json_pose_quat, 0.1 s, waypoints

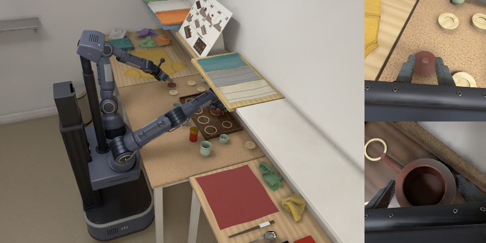R 714 -2 840, 41 41 -82, 70 -71 0, 108. L 512 373 864, 72 19 -67, 26 -97 0, 37. Base. Camera -40 -1308 1993, 28 70 -65, 94 -34 3
{"right": {"position": [0.714, -0.002, 0.840], "rotation": [0.117, -0.882, -0.363, -0.278], "gripper": 0.108}, "left": {"position": [0.512, 0.373, 0.864], "rotation": [0.052, -0.905, -0.120, -0.404], "gripper": 0.037}, "base": [0.000, 0.000, 0.000]}

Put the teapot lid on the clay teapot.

{"right": {"position": [0.713, -0.003, 0.842], "rotation": [0.117, -0.881, -0.363, -0.280]}, "left": {"rotation": [0.052, -0.906, -0.120, -0.402]}}
